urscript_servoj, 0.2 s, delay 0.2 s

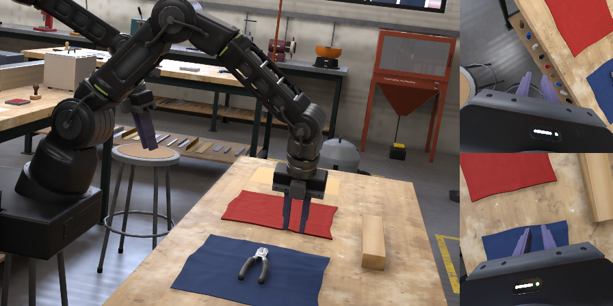R joints 98 11 11 96 20 54 -100, 160 -676 70, 33 1 -94, -1 -100 -1, 26. L joints -64 37 -8 98 -5 42 15, 350 -261 155, 14 -31 -94, -72 -68 12, 26. Torso joints 543. Camera -1219 -763 530, 96 18 -22, 20 -97 11
servoj([1.7092, 0.2003, 0.1923, 1.6812, 0.3558, 0.9413, -1.7407]) # right
rq_move(196) # right
servoj([-1.1174, 0.6497, -0.1328, 1.7110, -0.0847, 0.7314, 0.2595]) # left
rq_move(195) # left
set_torso([0.543])

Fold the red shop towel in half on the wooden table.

servoj([1.6970, 0.3149, 0.2366, 1.5582, 0.5016, 0.9634, -1.7817]) # right
servoj([-1.0713, 0.8325, -0.0077, 1.6029, -0.1083, 0.5462, 0.0661]) # left
